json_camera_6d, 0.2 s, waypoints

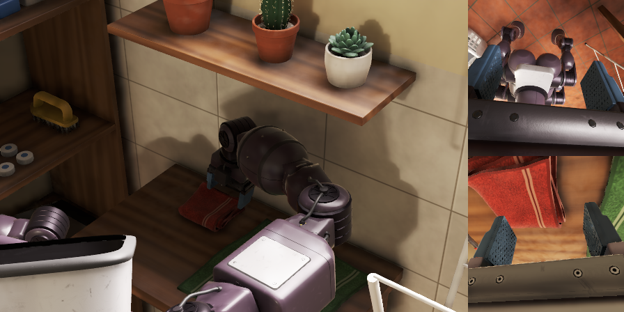R -12 82 1800, -12 74 66, 78 48 -39, 80. L -337 277 1507, 2 82 57, 99 -9 9, 94. Camera 1988, -2 -82 -57
{"right": {"position": [-0.012, 0.082, 1.800], "rotation": [0.612, -0.468, 0.638, 0.781, 0.485, -0.393], "gripper": 0.080}, "left": {"position": [-0.337, 0.277, 1.507], "rotation": [-0.122, -0.567, 0.815, 0.992, -0.086, 0.089], "gripper": 0.094}}

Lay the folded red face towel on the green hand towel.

{"right": {"position": [-0.013, 0.085, 1.802], "rotation": [0.600, -0.473, 0.645, 0.790, 0.478, -0.384], "gripper": 0.080}, "left": {"position": [-0.337, 0.278, 1.507], "rotation": [-0.122, -0.567, 0.815, 0.992, -0.086, 0.089], "gripper": 0.094}}
